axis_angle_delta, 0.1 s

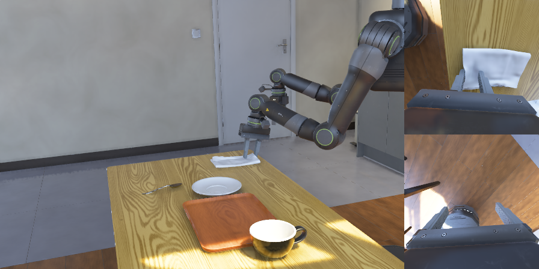R 597 -201 814, 0 0 -100, 0 -100 0, 110. L 542 240 768, 15 13 -98, 73 66 20, 30. Camera -158 1711 1271, 51 -82 -24, -86 -52 -6

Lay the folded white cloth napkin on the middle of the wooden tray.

right position: 0.0 0.0 0.0; rotation: 0.11 -0.99 -0.04 0.1
left position: -0.1 -0.1 0.2
